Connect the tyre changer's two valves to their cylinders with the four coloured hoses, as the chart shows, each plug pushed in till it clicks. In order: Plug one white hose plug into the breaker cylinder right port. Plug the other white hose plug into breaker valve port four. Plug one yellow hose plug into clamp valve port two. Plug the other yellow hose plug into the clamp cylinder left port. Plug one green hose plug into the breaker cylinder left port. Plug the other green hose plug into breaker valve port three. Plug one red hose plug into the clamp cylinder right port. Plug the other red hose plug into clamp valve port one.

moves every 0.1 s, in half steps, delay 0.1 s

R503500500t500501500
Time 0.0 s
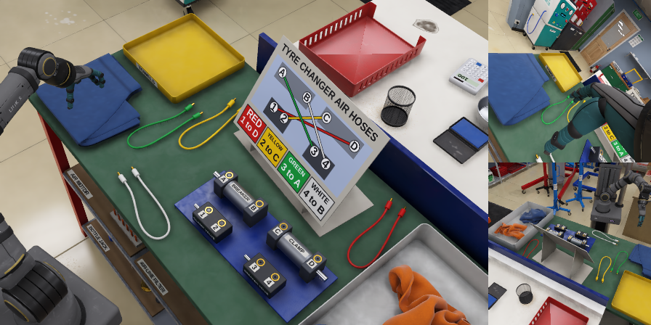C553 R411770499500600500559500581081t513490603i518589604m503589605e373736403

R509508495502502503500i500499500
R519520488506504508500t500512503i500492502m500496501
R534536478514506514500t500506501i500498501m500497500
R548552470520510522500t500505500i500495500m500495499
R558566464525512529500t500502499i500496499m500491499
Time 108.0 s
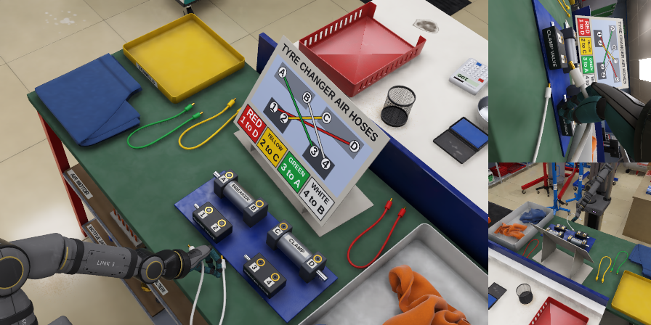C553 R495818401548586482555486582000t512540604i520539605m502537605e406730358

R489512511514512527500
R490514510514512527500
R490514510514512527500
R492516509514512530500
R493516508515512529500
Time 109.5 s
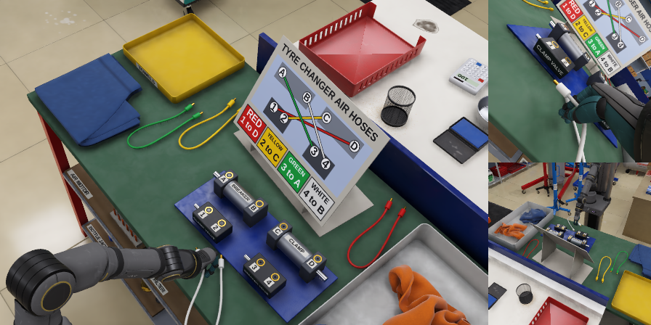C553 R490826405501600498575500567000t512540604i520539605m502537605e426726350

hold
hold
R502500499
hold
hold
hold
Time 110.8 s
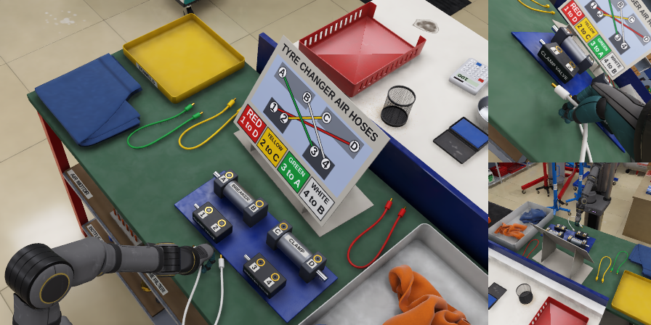C553 R487827410499600500574501567000t512540604i520539605m502537605e424727354

R461496554500492500500
R459496555500492500500
R458498553500492500500
R457498552500492500500
R458500553
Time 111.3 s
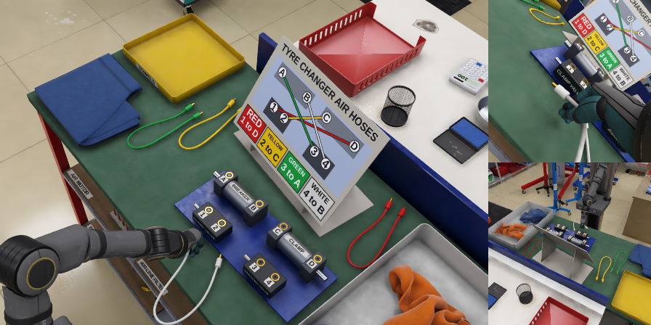C553 R479826420499600500570501571000t512540604i520539605m502537605e416731360

R459500555
R459500555500500500500
R462500555502502499500
R461500554
R461500554500504500500
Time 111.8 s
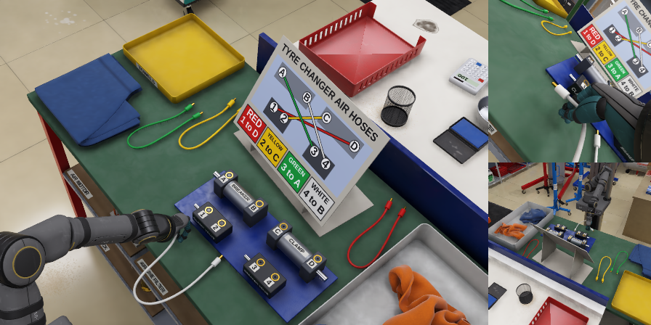C553 R471826431499600499569501572000t512540604i520539605m502537605e407736365

R461500554
R461500554500504500500
R462502555
R463502557502504499500
R466502557500506500500
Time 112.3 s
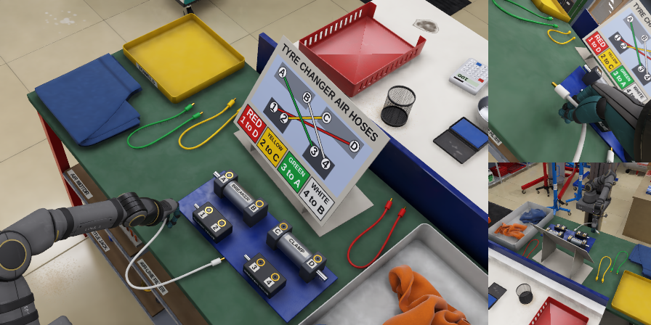C553 R462827443500600499571501571000t512540604i520539605m502537605e397746372

R467502559500510500500
R473502559501512502500
R477502561501516502500
R481502563503516500500
R485504565502518499500
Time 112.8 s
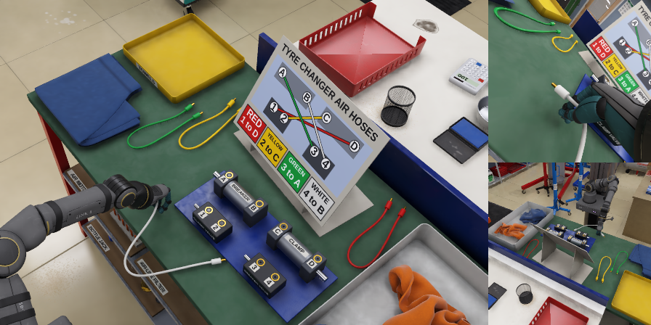C553 R457827453499600500575501566000t512540604i520539605m502537605e393755376

R489506567502518499500
R492508565500518500500
R496508557500514500500
R498504545500512500500
hold
